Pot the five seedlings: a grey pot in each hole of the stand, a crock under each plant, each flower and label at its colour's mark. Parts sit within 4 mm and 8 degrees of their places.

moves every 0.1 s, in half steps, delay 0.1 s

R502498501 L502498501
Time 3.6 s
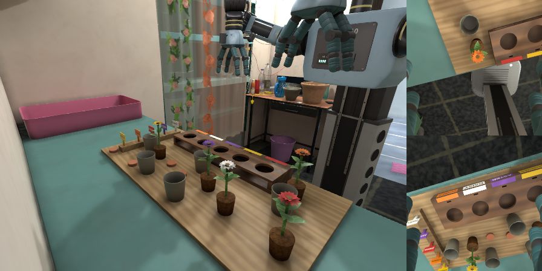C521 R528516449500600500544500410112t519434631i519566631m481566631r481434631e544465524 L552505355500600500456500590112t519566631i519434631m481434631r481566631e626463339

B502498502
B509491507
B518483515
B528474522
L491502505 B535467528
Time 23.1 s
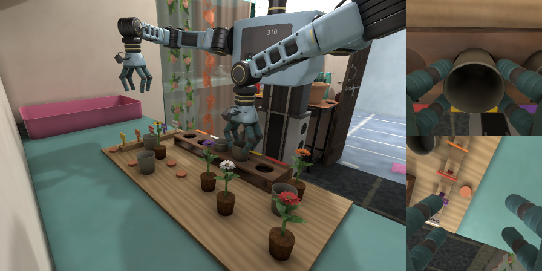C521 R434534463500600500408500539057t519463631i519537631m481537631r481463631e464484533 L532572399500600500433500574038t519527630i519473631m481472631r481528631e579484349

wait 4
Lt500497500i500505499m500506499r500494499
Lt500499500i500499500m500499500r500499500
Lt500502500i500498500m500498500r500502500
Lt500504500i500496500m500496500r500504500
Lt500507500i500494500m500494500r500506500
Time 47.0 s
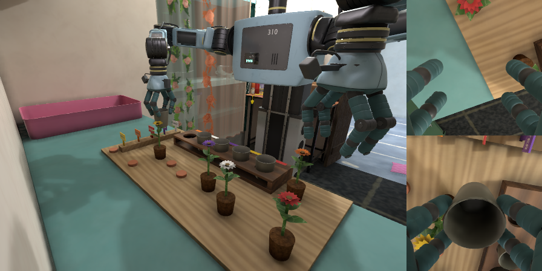C521 R467552441499600499561501579039t519472630i519528631m481528631r481473631e457481516 L556534328499600500471500596058t519537631i519463631m481463631r481536631e630479350

R638530547
R603550534
R564556522
R529544512
R512524507
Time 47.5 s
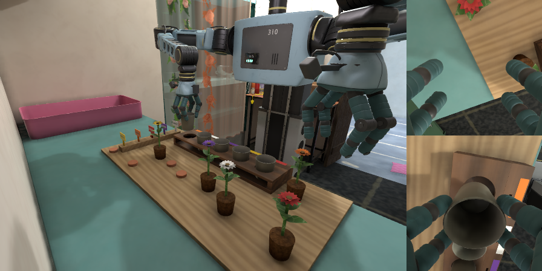C521 R487561448500600500561500579039t519472630i519528631m481528631r481473631e456485515 L556534327499600500471500596058t519537631i519463631m481463631r481536631e630479350

R505508504
hold
hold
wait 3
R500500500
hold
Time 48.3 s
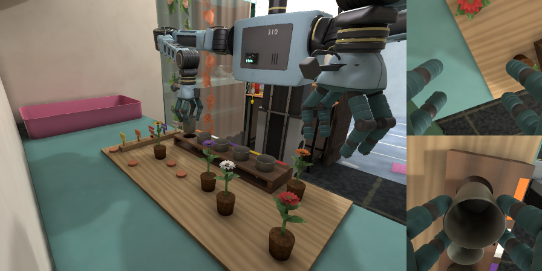C521 R487561448500600500561500579039t519472630i519528631m481528631r481473631e456486515 L556534328499600500471500596058t519537631i519463631m481463631r481536631e630479350

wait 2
R500524503
R500548503
R502568504
R502566501
R502546501e496510482
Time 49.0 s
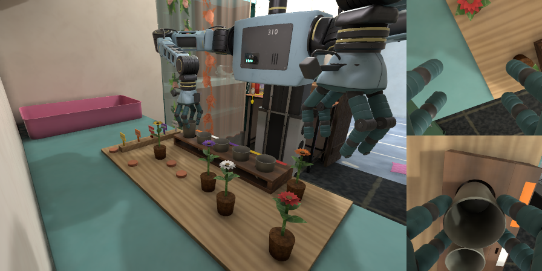C521 R487569448501600500561500579039t519472630i519528631m481528631r481473631e456489512 L556534327499600500471500596058t519537631i519463631m481463631r481536631e630479350

Re499502489
R500506503
hold
hold
hold
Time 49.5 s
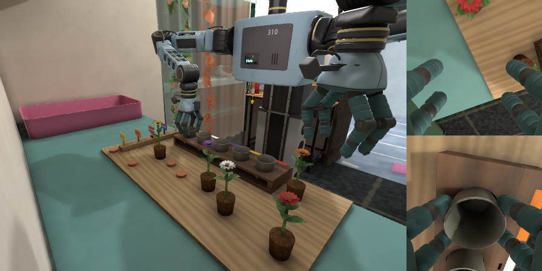C521 R487574448500600500561500579039t519472630i519528631m481528631r481473631e456490511 L556534328499600500471500596058t519537631i519463631m481463631r481536631e630479350

Rt500504500i500494499m500494499r500506499
Rt500501500i500501500m500501500r500501500
Rt500498500i500502500m500502500r500498500
Rt500496500i500504500m500504500r500496500
Rt500494500i500505500m500506500r500493500
Rt500494500i500506500r500493500
Rt500496500i500503500r500496500
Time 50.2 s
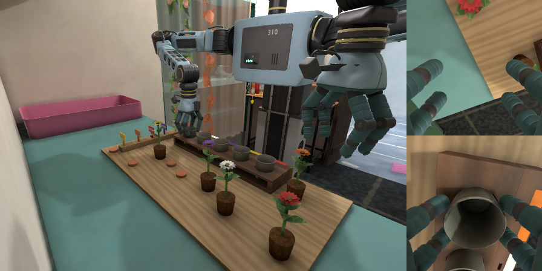C521 R487574448500600500561500579049t519467631i519533631m481533631r481468631e456490511 L556534327499600500471500596058t519537631i519463631m481463631r481536631e630479350

Rm500501500
R502484501
R502454501
R500430500
R499418502
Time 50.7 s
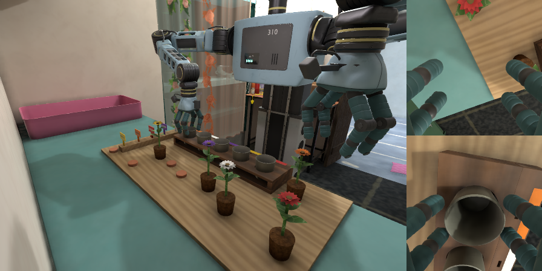C521 R487570448500600500561500579054t519465631i519535631m481535631r481465631e456488513 L556534327499600500471500596058t519537631i519463631m481463631r481536631e630479350

R500432503
R500458503
hold
hold
hold
